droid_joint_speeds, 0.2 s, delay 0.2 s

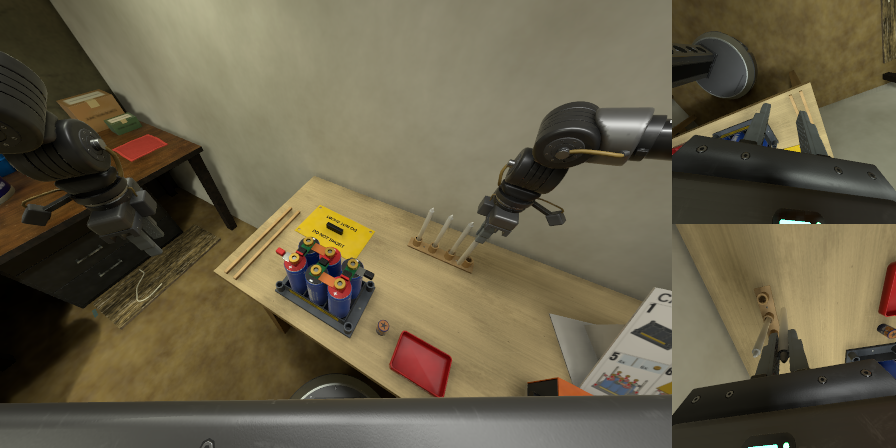R joints 114 51 -124 110 -71 9 85, 483 -388 203, 1 0 -100, -87 49 -1, 13. L joints 133 55 -124 129 -77 20 -88, 403 370 298, 0 0 -100, 92 38 0, 37. Torso joints 801. Base. Camera 127 -1 673, 65 -1 -76, -1 -100 0

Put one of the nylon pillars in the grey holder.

[-0.02, -0.51, 0.14, 0.65, 0.15, -0.15, -0.24, 1.00, 0.00, 0.02, 0.00, 0.00, 0.00, -0.01, -0.01, 0.66, 0.001, 0.000, 0.000, 0.00]
